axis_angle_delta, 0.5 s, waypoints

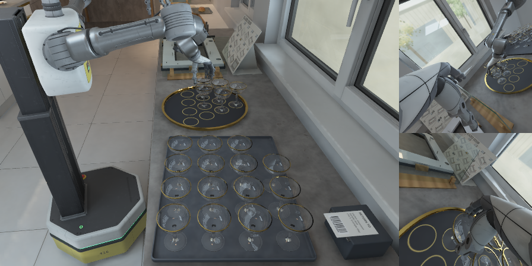R 654 9 111, 0 1 -100, 91 41 1, 74, tips 11 5 134, 25 92 136, 7 98 135, -11 96 131. L 517 348 384, 23 -21 -95, -71 63 -31, 104, tips 9 10 133, 25 -112 135, 6 -113 135, -11 -113 131. Base. Camera 227 -1237 704, 26 77 -58, 95 -32 0

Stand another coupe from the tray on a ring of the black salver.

right position: 0.0 0.0 -0.3; gripper: 6.0; thumb: -0.4 1.0 0.0; index: 0.0 -0.6 0.0; middle: -0.1 -0.3 0.0; ring: 0.1 -0.2 0.0
left index: 0.0 0.0 0.0; middle: 0.0 0.0 0.0
base: 0.0 0.0 0.0
